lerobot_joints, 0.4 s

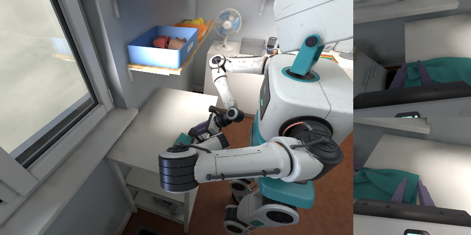R joints 81 16 -120 129 -159 98 125, 408 -59 860, 73 0 -68, -1 -100 0, 34. L joints 95 29 -132 133 -157 82 127, 441 145 866, 70 3 -71, 5 -100 0, 34. Torso joints 375. Base. Camera 254 578 1545, 27 -70 -66, -94 -34 -2
{"right_j1.pos": 80.7, "right_j2.pos": 15.8, "right_j3.pos": -120.5, "right_j4.pos": 129.3, "right_j5.pos": -158.6, "right_j6.pos": 98.2, "right_j7.pos": 125.1, "right_grip.pos": 27, "left_j1.pos": 95.1, "left_j2.pos": 29.5, "left_j3.pos": -131.8, "left_j4.pos": 133.4, "left_j5.pos": -157.3, "left_j6.pos": 82.3, "left_j7.pos": 126.6, "left_grip.pos": 27, "t1.pos": 375.4, "forward.pos": 0.0, "left.pos": 0.0, "turn_left.pos": 0.0}

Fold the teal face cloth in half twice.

{"right_j1.pos": 86.2, "right_j2.pos": 15.2, "right_j3.pos": -120.4, "right_j4.pos": 131.4, "right_j5.pos": -153.7, "right_j6.pos": 97.4, "right_j7.pos": 126.8, "right_grip.pos": 27, "left_j1.pos": 98.3, "left_j2.pos": 30.2, "left_j3.pos": -131.1, "left_j4.pos": 135.9, "left_j5.pos": -154.5, "left_j6.pos": 82.7, "left_j7.pos": 126.1, "left_grip.pos": 27, "t1.pos": 375.9, "forward.pos": 0.0, "left.pos": 0.0, "turn_left.pos": 0.0}
